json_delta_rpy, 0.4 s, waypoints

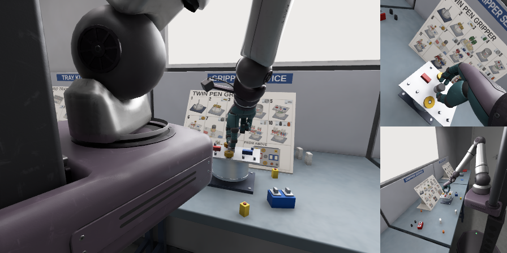R 434 6 127, -2 5 -100, 86 51 1, 26, tips 15 27 124, 24 67 125, 6 67 125, -10 40 66, -22 39 59. Base. Camera -107 -240 311, 78 58 -23, 60 -80 1

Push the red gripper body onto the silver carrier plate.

{"arm": {"position": {"x": -13.6, "y": 51.6, "z": 21.3}, "rotation": {"roll": 0.0, "pitch": 0.1, "yaw": 0.5}, "grip": 0.47, "thumb": {"thumb_x": 0.0, "thumb_y": -10.0, "thumb_z": 0.0}, "index": {"index_x": 0.0, "index_y": 10.0, "index_z": 0.0}, "middle": {"middle_x": 0.0, "middle_y": 10.0, "middle_z": 0.0}, "ring": {"ring_x": -0.1, "ring_y": -0.1, "ring_z": -0.7}, "little": {"little_x": 0.0, "little_y": 0.0, "little_z": 1.0}}}
